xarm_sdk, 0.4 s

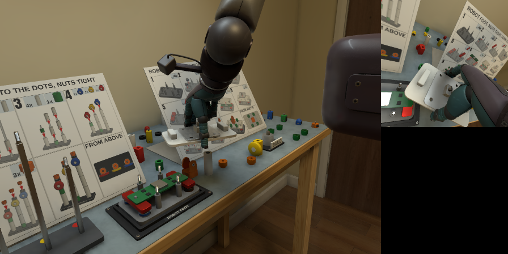R 462 15 123, 5 4 -100, 90 -43 3, 89, tips 15 -3 125, 23 102 125, 6 100 126, -10 43 56, -22 42 51. Base. Camera 51 398 329, 71 -63 -31, -68 -73 -6
arm.set_servo_cartesian([461.9, 15.0, 123.4, 178.4, -3.0, 64.3])
arm.set_gripper_position(788)
arm.move_thumb(14.9, -2.9, 124.7)
arm.move_index(23.4, 102.4, 125.4)
arm.move_middle(6.5, 99.9, 125.7)
arm.move_ring(-10.3, 42.9, 56.0)
arm.move_little(-21.8, 41.5, 50.6)
base.move(0.0, 0.0, 0.0)

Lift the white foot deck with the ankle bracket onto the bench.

arm.set_servo_cartesian([462.1, -127.9, 127.2, 178.6, -3.0, 46.7])
arm.set_gripper_position(661)
arm.move_thumb(16.1, 28.3, 124.8)
arm.move_index(22.3, 87.0, 128.5)
arm.move_middle(6.4, 84.0, 125.5)
arm.move_ring(-10.6, 42.4, 55.7)
arm.move_little(-21.4, 41.5, 50.5)
